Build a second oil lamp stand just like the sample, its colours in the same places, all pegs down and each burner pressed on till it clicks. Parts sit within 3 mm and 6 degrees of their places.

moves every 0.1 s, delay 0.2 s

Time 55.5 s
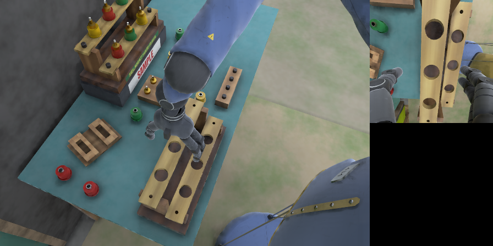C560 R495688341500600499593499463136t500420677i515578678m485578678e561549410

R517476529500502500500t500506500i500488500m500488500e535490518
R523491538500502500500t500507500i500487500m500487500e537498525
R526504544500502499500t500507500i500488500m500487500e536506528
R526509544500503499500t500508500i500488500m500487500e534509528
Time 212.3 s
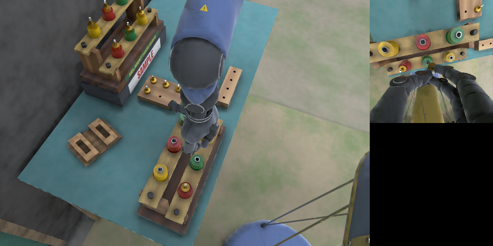C560 R514674333506599508558490581000t500492676i515514678m485504676e534538417

R501505498
R500501498
R500500498
hold
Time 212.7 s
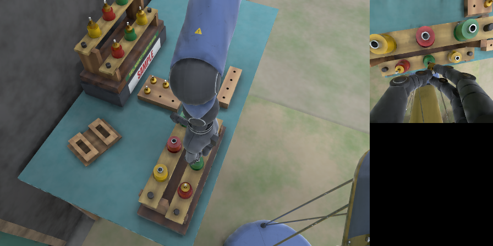C560 R515682332507600507556490582000t500492676i515514678m485504676e531545416

hold
hold
R501504497498500503500e507505507
R502510496497500506500
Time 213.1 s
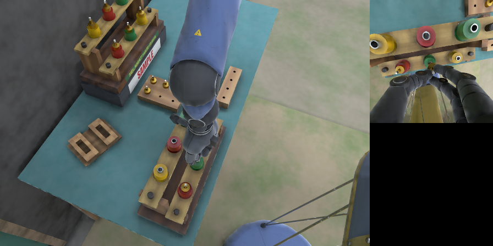C560 R514683332506600507556491582000t500492676i515514678m485504676e531545416

R502509498498500505500
R501505499
R500503498
R500503498
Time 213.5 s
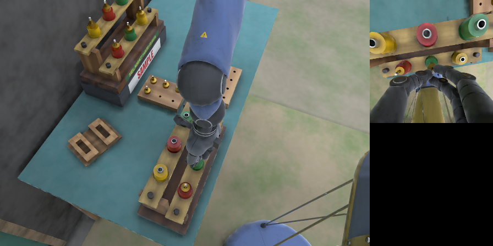C560 R515686331501600504557496582000t500492676i515514678m485504676e534548419

R501502498
hold
hold
hold
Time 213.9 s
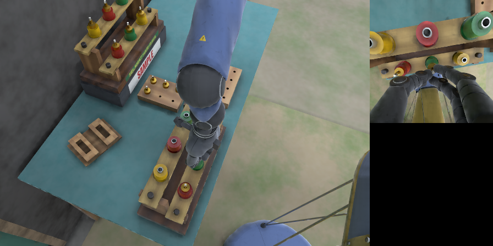C560 R515688331501600504557496582000t500492676i515514678m485504676e534550419

R500504499
R500511499
R500513499
R500510499
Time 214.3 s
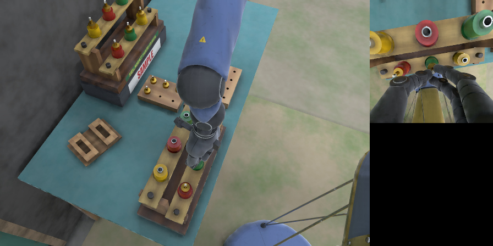C560 R515690331501600504557496582000t500492676i515514678m485504676e534551419

R501508498
R502509498
Rt500513494i500487496
hold
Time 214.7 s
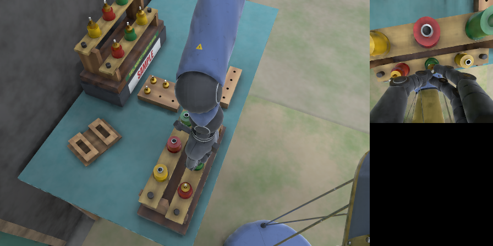C560 R514693331500600504557496582000t500492676i515514678m485504676e533554419

R500498499
R500492499
R500491499
R501493499
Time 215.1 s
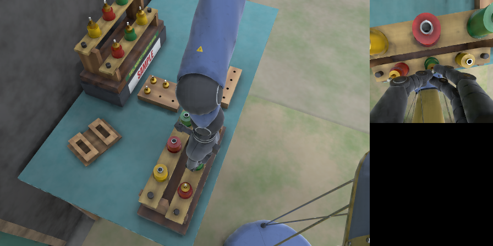C560 R515694331500600504557497582000t500493676i515514678m485505676e533555419

Rt500510495i500488496m500497499
R501497498t500506497i500491497m500501500
Rt500505498i500492498m500501501
Ri500492497
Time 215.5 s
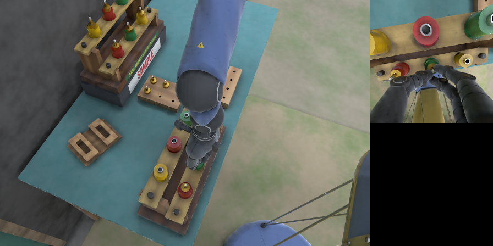C560 R515692331500600504557497582000t500493676i515514679m485505676e533554419

hold
R501502498
R501505498e502503503
R501504499
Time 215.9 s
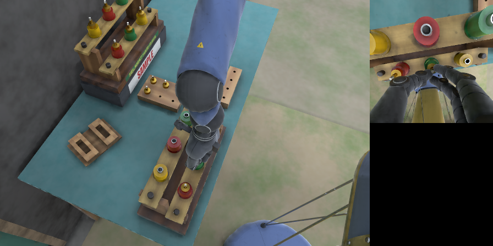C560 R515692331500600504557497582000t500492677i515514679m485506677e533554419

R500501499500500500500t500507496
Rt500506497
Rt500507497
Ri500491497m500499499
